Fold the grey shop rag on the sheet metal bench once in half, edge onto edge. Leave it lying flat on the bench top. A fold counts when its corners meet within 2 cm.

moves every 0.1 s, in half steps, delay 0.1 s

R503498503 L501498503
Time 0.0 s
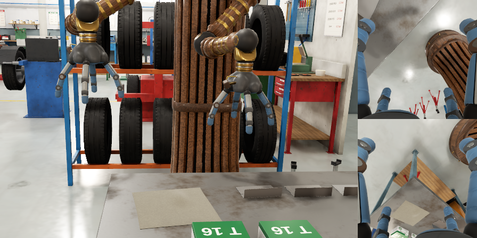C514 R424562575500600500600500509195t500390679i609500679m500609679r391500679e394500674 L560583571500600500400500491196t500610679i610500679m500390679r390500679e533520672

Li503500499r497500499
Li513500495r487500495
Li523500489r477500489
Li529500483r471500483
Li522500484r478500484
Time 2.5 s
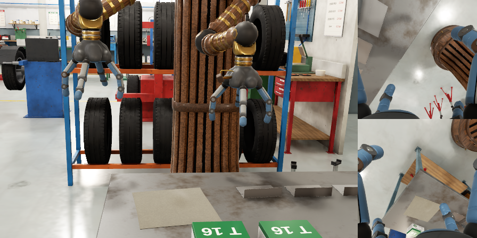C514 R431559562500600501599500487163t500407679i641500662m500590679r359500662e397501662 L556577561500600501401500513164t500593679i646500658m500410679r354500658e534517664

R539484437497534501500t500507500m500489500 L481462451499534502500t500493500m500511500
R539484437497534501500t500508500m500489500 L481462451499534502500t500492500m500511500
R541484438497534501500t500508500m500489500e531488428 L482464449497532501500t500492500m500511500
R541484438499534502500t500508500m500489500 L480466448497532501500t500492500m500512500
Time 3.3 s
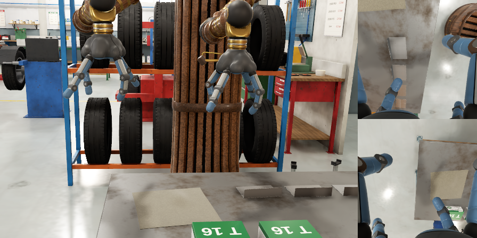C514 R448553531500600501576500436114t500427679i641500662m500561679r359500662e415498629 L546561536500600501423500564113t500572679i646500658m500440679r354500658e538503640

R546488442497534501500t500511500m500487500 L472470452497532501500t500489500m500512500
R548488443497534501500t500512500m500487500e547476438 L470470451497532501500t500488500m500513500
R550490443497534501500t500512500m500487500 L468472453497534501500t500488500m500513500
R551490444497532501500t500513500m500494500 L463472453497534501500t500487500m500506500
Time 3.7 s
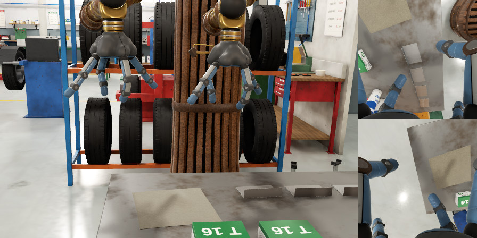C514 R458552518500600501557501418084t500441679i641500662m500545679r359500662e425494616 L539555525500600500442500581084t500558679i646500658m500455679r354500658e540494630

R553492445498532499500t500513499m500494499 L461476454499534502500t500487500m500505500
R556494448498524499500t500513499 L456480457499526502500t500487500
R560496449497512501500t500503499m500493498r496500496 L449484457497514501500t500496499i499500501m500508498r501500501
R555496458t500511496i501500499m500480493r499500499 L449490465t500488495i496500504m500521492r504500504
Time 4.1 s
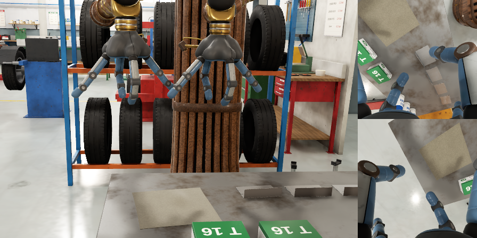C514 R468551506500600501542501409064t500456678i641500662m500540679r359500662e434491607 L530552515501600501458500591064t500543679i646500658m500459679r354500658e544485621

R547498470t500504500i505500496m500501500r495500496 L455494476t500496499i499500500m500504499r501500500
R529498485t500502501m500506502 L472496490t500489497i498500502m500510496r502500502
R513498498m500506502 Lt500503503i504500496m500488504r496500496
Rt500500501m500504502r496500496 Lt500504502i505500496r495500496
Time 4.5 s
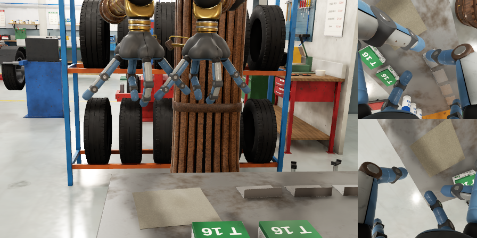C514 R477551500499600501541501409058t500460678i644500660m500537678r356500660e444487600 L522551509501600500459500591044t500534677i642500661m500471675r358500661e550472611

R501496504 L501498509
hold
Rm500501500r496500496
Ri502500498
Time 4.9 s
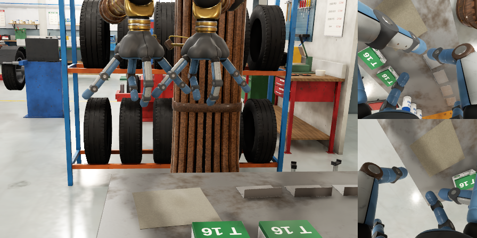C514 R476551500500600500541500409059t500460679i644500659m500539679r357500660e444487600 L521551510500600500458500591060t500540679i646500658m500461679r354500658e550473612

hold
R504496506
Ri503500497
L503496510
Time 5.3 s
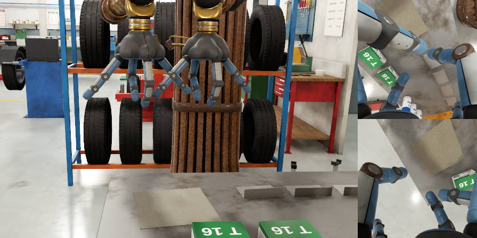C514 R477551500500600500541500409059t500460679i644500660m500539679r357500660e444487600 L521551509500600500458500591060t500540679i646500658m500460679r354500658e550473612

R502496505
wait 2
R503498503
R503502503 L504502508
R503510503e505502491 L504510508e519496483
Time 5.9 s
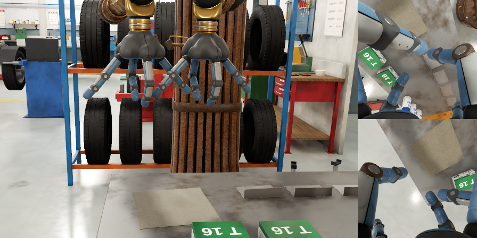C514 R477551500500600500541500409059t500460679i644500660m500539679r357500660e444487600 L521551510500600500458500591060t500540679i646500658m500460679r354500658e550473612

R503520503e505514491 L504518508e517508483
R501528503e507526492 L504526508e516518484
R501534503e511532493 L504534506e519522483
R501544503e511538493 L506544508e521526482
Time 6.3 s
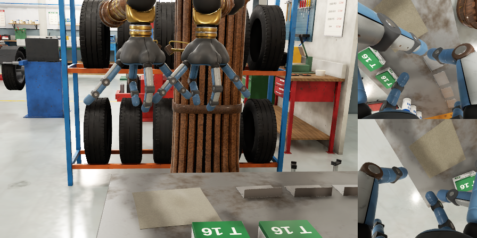C514 R477556500500600500541500409059t500460679i644500660m500539679r357500660e443491600 L521556510500600500458500591060t500540679i646500658m500460679r354500658e550477611

R503552503e512542496 L506550508e524528481
R502546505e510540495 L506544508e520528484
R502538505e508536494 L504538508e518526485
R501534504e509534493 L504536508e518526485
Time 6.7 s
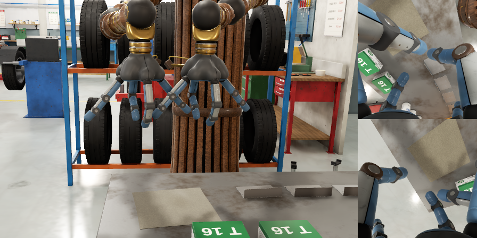C514 R477567500500600500541500409059t500460679i644500660m500539679r357500660e443503600 L521568509500600500458500591060t500540679i646500658m500460679r354500658e551489611

R501536504e511536493 L504536508e519526483
R503538503e511536493 L504538508e519526483
R503542503e511538493 L504540508e519528483
R503538503e509536493 L506538508e518528485
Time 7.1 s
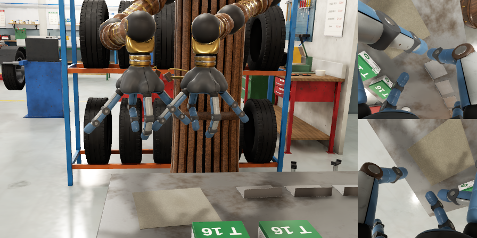C514 R477576500500600500541500409059t500460679i644500660m500539679r357500660e444512600 L521577510500600500458500591060t500540679i646500658m500460679r354500658e551498611

R503536503e509534493 L506534508e515526486
R501536503e509536493 L504536508e518526485
R501540504e511540493 L504540508e519528483
R501538504e508538494 L504538508e518528485
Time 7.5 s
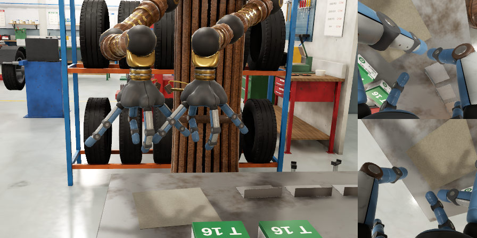C514 R477584500500600500541500409059t500460679i644500660m500539679r357500660e444519600 L521584510500600500458500591060t500540679i646500658m500460679r354500658e551504611

R503540503e509536493 L504538508e518528485
R503536503e509534493 L504536508e518528485
R503536503e509536493 L506536508e518528485
R501536503e508536494 L506536508e518526485
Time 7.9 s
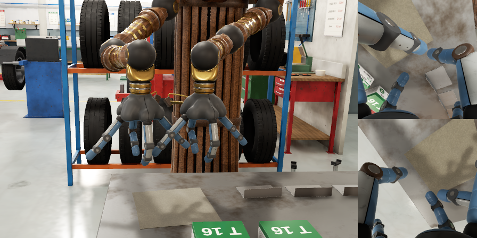C514 R477593500500600500541500409059t500460679i644500660m500539679r357500660e444528600 L521594510500600500458500591060t500540679i646500658m500460679r354500658e551513611

R501538503e510536495 L504538508e518524485
R501536503e509534493 L504536508e516524484
R503534503e508534494 L504532508e515526486
R503534503e508534494 L504534508e515526486
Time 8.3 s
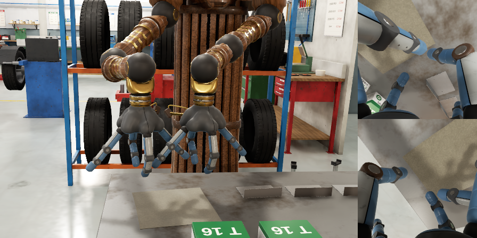C514 R477602500500600500541500409059t500460679i644500660m500539679r357500660e444536600 L521602510500600500458500591060t500540679i646500658m500460679r354500658e551522611

R501536504e508534494 L504536508e518524485
R501534504e508532494 L504532508e516522484
R501530503e508530494 L504530506e515522486
R503528503e507532492 L504528506e514524486
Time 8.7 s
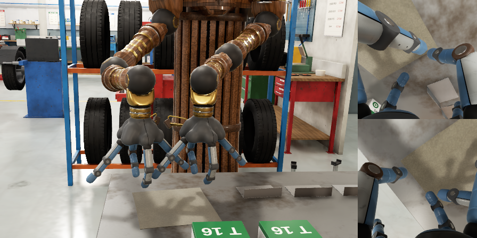C514 R477610500500600500541500409059t500460679i644500660m500539679r357500660e444544600 L521610510500600500458500591060t500540679i646500658m500460679r354500658e551530611

R503524503e507530492 L504522508e510524489
R501514503e506520494 L504514508e512514489
R501504503 Le514500486
hold
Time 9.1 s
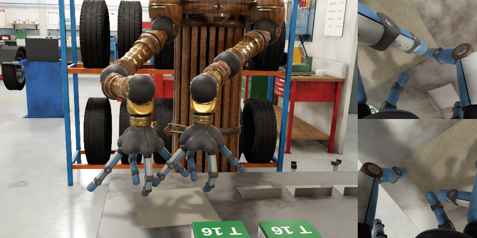C514 R477616500500600500541500409059t500460679i644500660m500539679r357500660e443551599 L521616510500600500458500591060t500540679i646500658m500460679r354500658e550538611

hold
hold
hold
R500506500 L502504505
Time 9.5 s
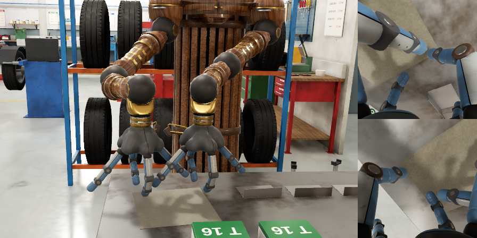C514 R477616500500600500541500409059t500460679i644500660m500539679r357500660e443551599 L521616510500600500458500591060t500540679i646500658m500460679r354500658e550537611

R499520496 L503518503
R500530494 L506524502
R503530499 L506520502
R504526501498498499500 L504510506
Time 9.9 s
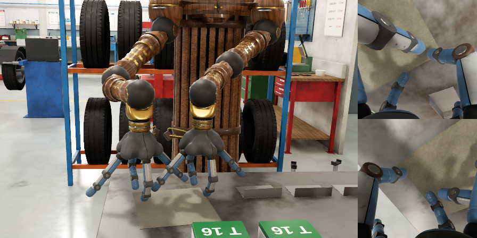C514 R477620499500600500541500409059t500460679i644500660m500539679r357500660e445552599 L521620509500600500458500591060t500540679i646500657m500460679r354500658e553536609

R501520503 L503502510
R498514506500500500500 L505500510
R501510504
R501508503t500498501m500502501 L504502506
